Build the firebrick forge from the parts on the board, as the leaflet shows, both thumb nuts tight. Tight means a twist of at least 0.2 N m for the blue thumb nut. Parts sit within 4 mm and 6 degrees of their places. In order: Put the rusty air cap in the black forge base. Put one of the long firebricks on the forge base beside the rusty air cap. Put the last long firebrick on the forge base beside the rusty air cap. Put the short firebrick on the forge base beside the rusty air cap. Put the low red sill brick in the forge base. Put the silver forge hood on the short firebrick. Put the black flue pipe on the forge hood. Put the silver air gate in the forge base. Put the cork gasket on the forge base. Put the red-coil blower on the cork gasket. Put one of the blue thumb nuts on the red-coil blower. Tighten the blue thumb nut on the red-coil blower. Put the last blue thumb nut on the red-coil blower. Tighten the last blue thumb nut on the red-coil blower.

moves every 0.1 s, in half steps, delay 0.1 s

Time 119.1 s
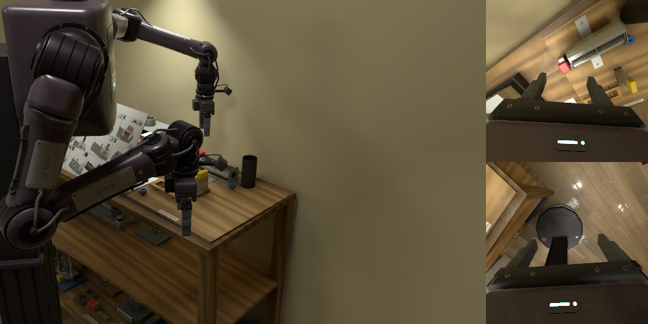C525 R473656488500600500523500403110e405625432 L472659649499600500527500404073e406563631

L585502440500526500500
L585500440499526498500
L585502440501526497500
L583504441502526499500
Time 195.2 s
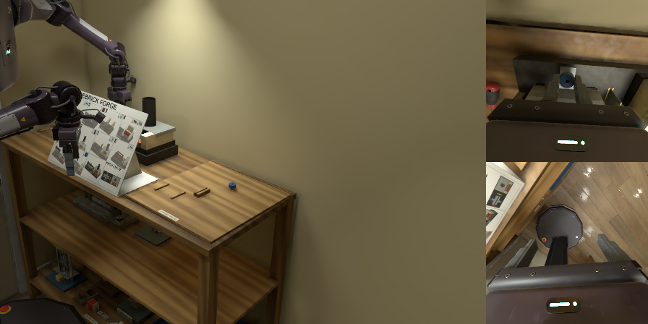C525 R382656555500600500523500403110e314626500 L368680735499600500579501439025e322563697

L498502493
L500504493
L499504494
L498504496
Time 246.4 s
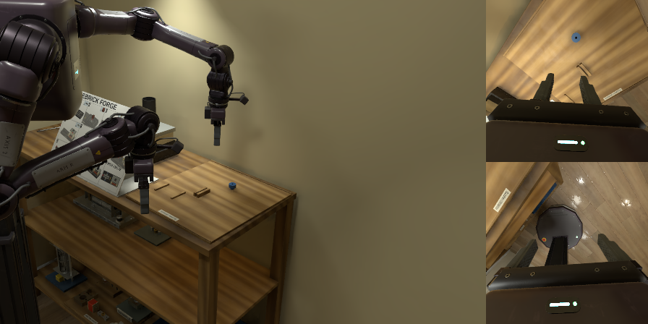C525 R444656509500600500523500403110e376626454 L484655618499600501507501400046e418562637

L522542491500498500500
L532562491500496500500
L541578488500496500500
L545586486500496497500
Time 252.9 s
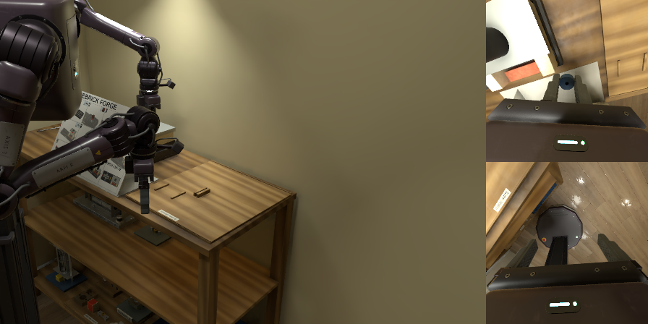C525 R444656509500600500523500403110e376626454 L416657654499600500550501414026e353555650

L412490557500486500500e432488474
L411490558500486500500e439486472
L410490560500486500500
L410490560502486501500
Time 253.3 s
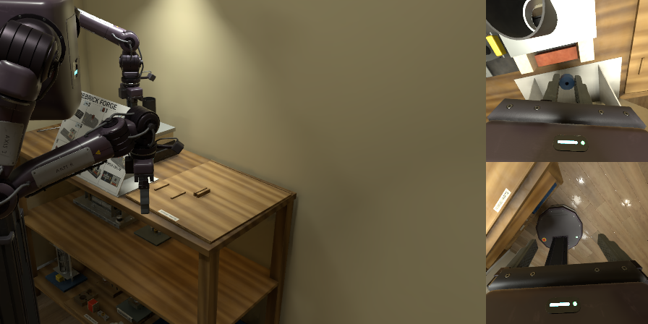C525 R444656509500600500523500403110e376625454 L397655667499600500559500420026e338551644

L413490560502486501500
L412490561500486500500
L412494564500486500500
L415500564502486501500e492500494
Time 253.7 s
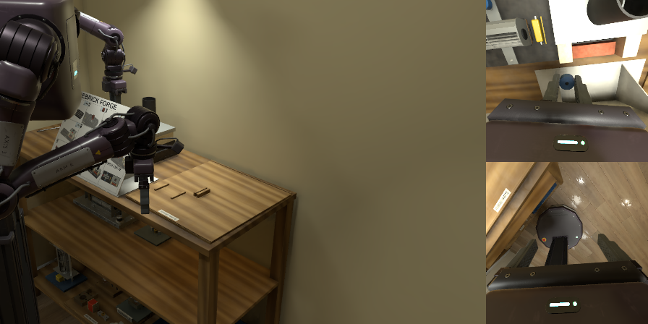C525 R444656509500600500523500403110e376626454 L377654681499600500568500426026e330547639

L416506565502486501500e500502500
L416512565500486500500e511504508
L420526563500488500500e522514517
L427542558503488500500
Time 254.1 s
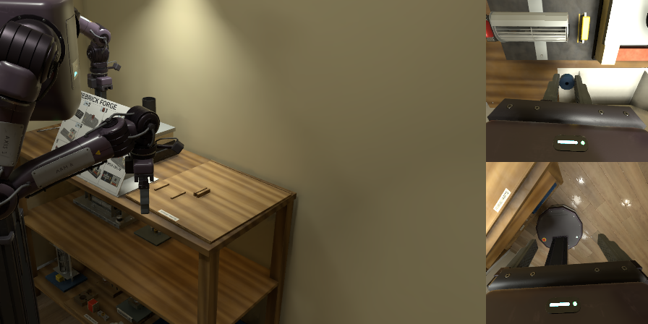C525 R444656509500600500523500403110e377626454 L358656696499600499575500434026e329547639

L441558546503490500500
L456568532502492501500
L476560519
L490548507
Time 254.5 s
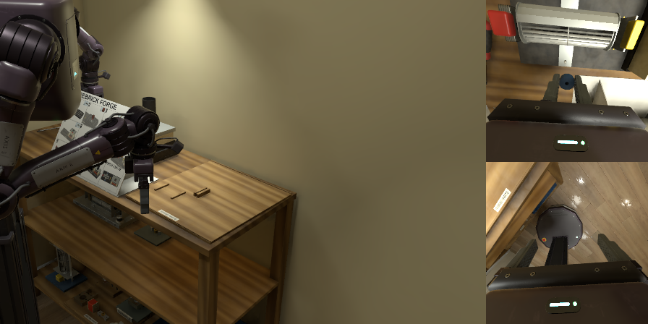C525 R444656510500600500523500403110e376626454 L347670706499600499580501439026e338553644

L496534499
L498522496
L498514496e521502508
L498508496e520498507
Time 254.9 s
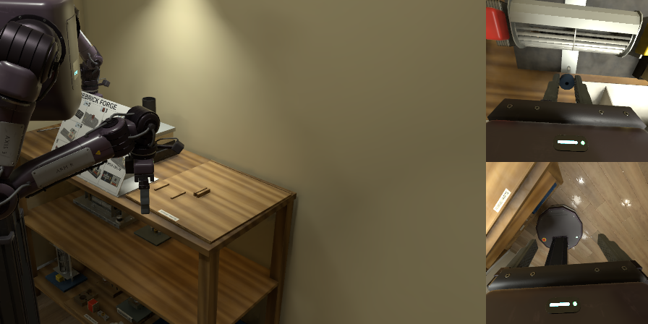C525 R444656509500600500523500403110e376626454 L346678707499600500580501439026e343557647

L500504497e515500506
L500502497e509502504
Le508500503
L499498494
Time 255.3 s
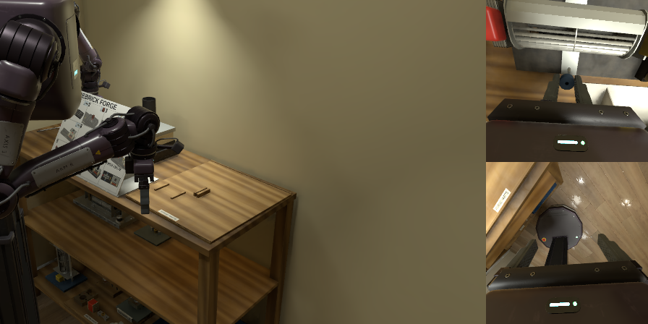C525 R444656509500600500523500403110e376626454 L346679707499600500580501439026e346556648

hold
hold
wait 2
L500498497
L502498497
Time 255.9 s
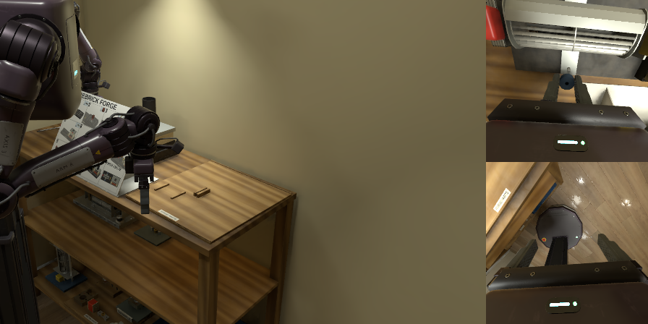C525 R444656509500600500523500403110e376625454 L346679706499600500580501440026e346556648

hold
hold
hold
L501498498
L504500501
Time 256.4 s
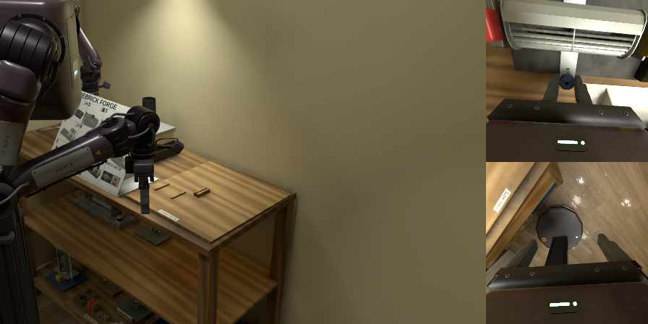C525 R444656509500600500523500403110e376625454 L346679706499600500580501440026e347556648

L506500502
L503500502
L503502502500500497500
L506502502
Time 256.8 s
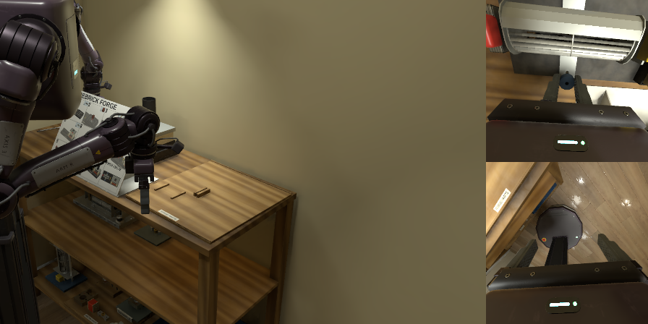C525 R444656509500600500523500403110e376625454 L348680708499600500580501439026e349557649

L503500500
L500500497
L498504496
L498506496
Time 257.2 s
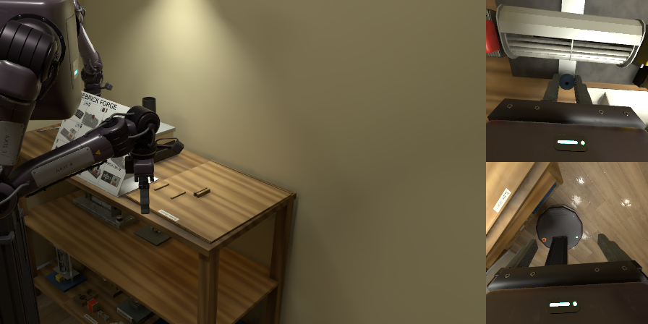C525 R444656509500600500523500403110e376625454 L348682708500600499580500440026e351558649

L500506497
L500506497
L499504494
L500496497
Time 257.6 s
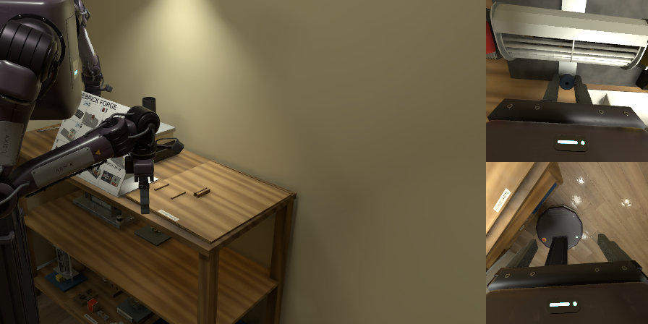C525 R444656509500600500523500403110e376625454 L348683708500600500580500440026e354559650

hold
hold
hold
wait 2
L501496496500544500500
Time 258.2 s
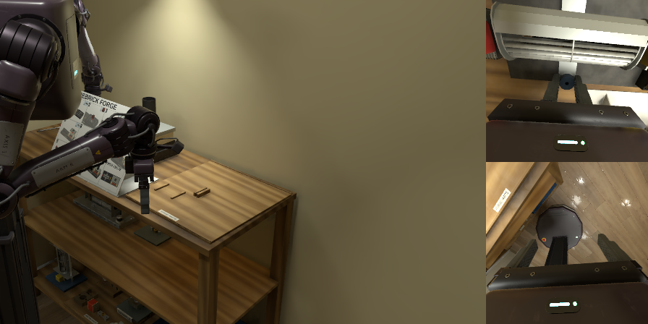C525 R444656509500600500523500403110e376625454 L348683708500600499580500440025e354559650

L501496496500590500500
L501496496500604500500
L501496496503604500500
L500498497501604498500
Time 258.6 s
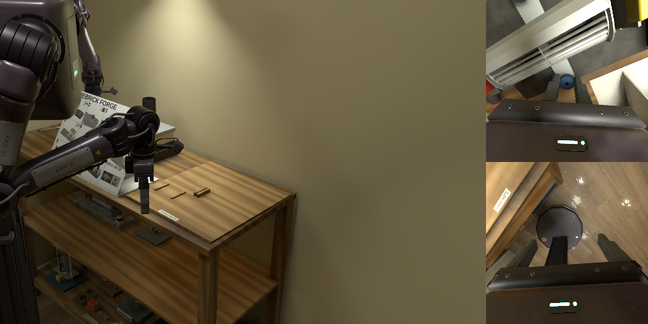C525 R444656509500600500523500403110e376625454 L349683708500600500528500404025e354559650

L500498497500604500500
L500498497503604500500
L500498497501604498500
L500498497501606498500
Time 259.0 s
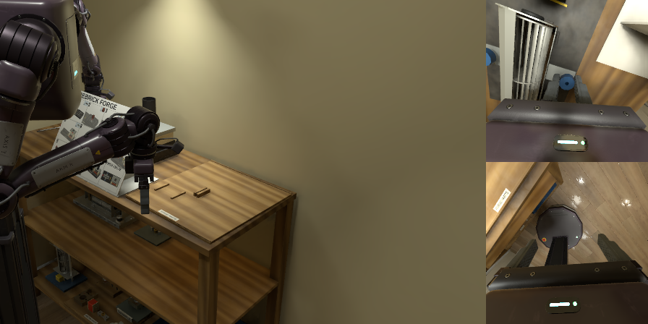C525 R444656509500600500523500403110e376625454 L349683708500600500451500413025e354559650

L500498497501606498500
L500498497501604498500
L501498498501604498500
L501498498501604498500
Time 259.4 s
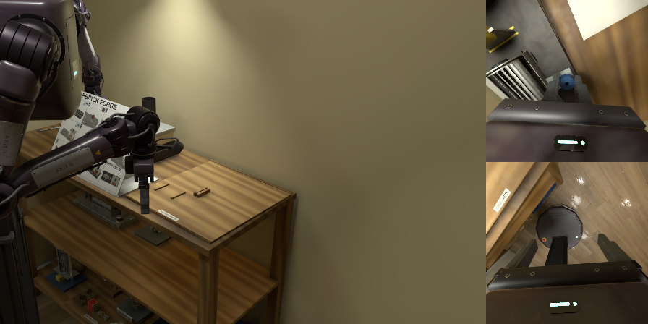C525 R444656509500600500523500403110e376625454 L349683708500600500403500475025e355559650

L501498498501606498500
L501498498501606498500
L501498498500604497500
L501498498500604497500
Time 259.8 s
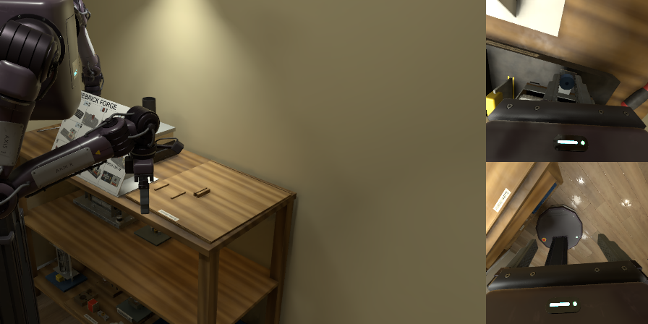C525 R444656509500600500523500403110e376626454 L349684707500600500415500552025e355558651

L501498498500604497500
L501498498500604497500
L501498498500604497500
L501498498500606497500
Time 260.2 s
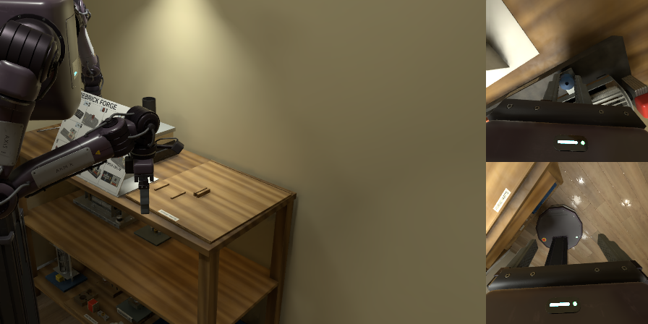C525 R444656509500600500523500403110e376626454 L348684707501600499478501598025e355558651

L502498497501606498500
L502498497501604498500
L502498497500596500500
L502498497500560500500
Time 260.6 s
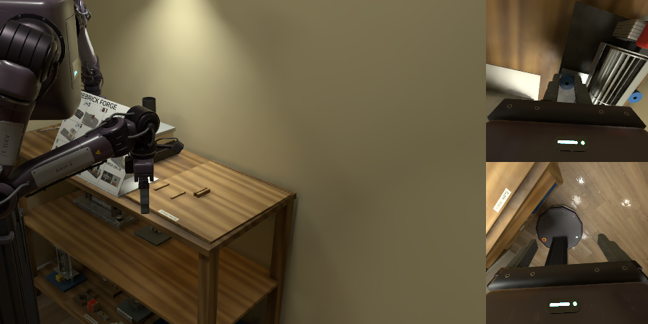C525 R444656510500600500523500403110e376626454 L348684708500600499554501584025e355558651

hold
hold
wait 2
L501498496501500498500
hold
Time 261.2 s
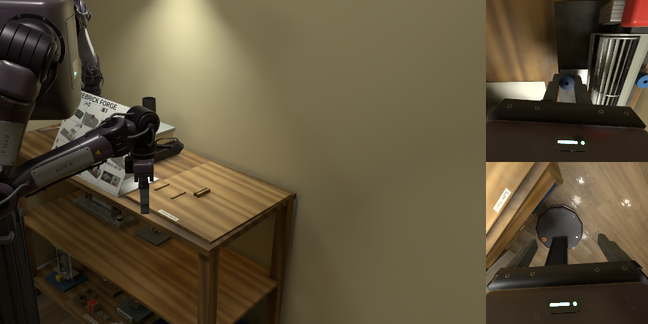C525 R444656509500600500523500403110e376625454 L348684708500600499568501573025e355558651

hold
hold
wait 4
L502498497498502499515
L502498497498532499510
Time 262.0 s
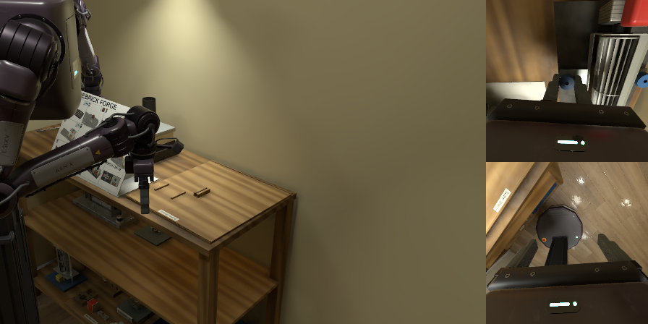C525 R444656509500600500523500403110e376625454 L348684708500600499569500573025e355558651

L502496497501572498500
L501496496501566498500
L498496496500528500500
Re503500500
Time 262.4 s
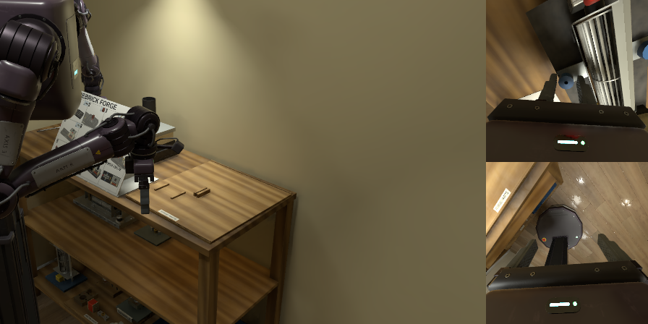C525 R444656509500600500523500403110e376625454 L348684708500600499591500541035e355558651

Re503508500 L500498497500500500500
hold
L495494496
hold
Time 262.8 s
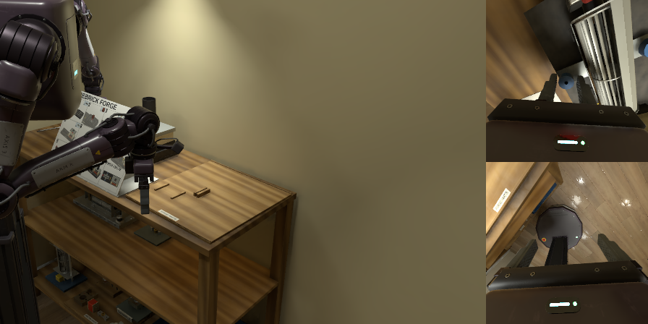C525 R444656509500600500523500403110e376626454 L348684708500600499591500541035e355559651

hold
hold
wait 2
L500498497500458500500
L500498497500414500500
